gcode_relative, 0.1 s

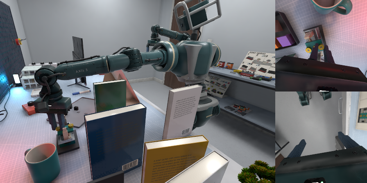R 416 15 289, 0 0 -100, 0 100 0, 110. L -58 801 88, 0 0 -100, 49 87 0, 19. Base. Camera -589 766 432, 79 -48 -38, -50 -86 5

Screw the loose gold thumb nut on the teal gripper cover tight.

T2 G91 G1 X0.0 Y0.0 Z0.0 A0.0 B0.0 C-5.9 S0.0
